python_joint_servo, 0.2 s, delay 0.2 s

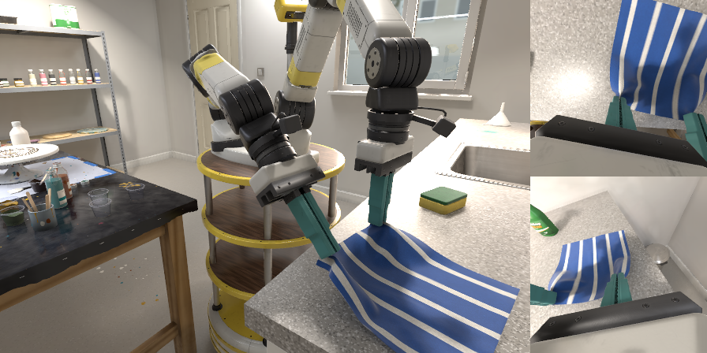R joints -37 72 30 46 -13 36 -32, 590 548 973, 11 67 -73, 99 -16 0, 2. L joints 44 25 -4 94 -5 54 36, 438 570 969, 0 0 -100, 99 -16 0, 2. Camera 960 722 1224, -74 -58 -33, -61 79 -1
right.servo_j([-0.654, 1.262, 0.520, 0.795, -0.231, 0.633, -0.567])
right.gripper.move(0.002)
left.servo_j([0.775, 0.441, -0.071, 1.642, -0.095, 0.942, 0.626])
left.gripper.move(0.002)

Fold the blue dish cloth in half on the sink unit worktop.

right.servo_j([-0.634, 1.150, 0.521, 0.887, -0.221, 0.651, -0.537])
right.gripper.move(0.000)
left.servo_j([0.748, 0.345, -0.076, 1.652, -0.098, 1.030, 0.639])
left.gripper.move(0.000)
